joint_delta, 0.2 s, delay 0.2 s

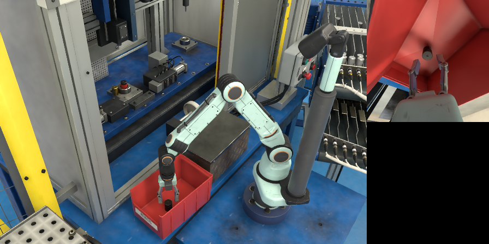R joints 6 31 16 112 10 38 -91, 357 35 66, -1 0 -100, -100 -5 1, 40. Camera 391 811 1017, -8 -77 -63, -99 10 0

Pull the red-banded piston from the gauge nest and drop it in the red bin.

R508401497459496634484500
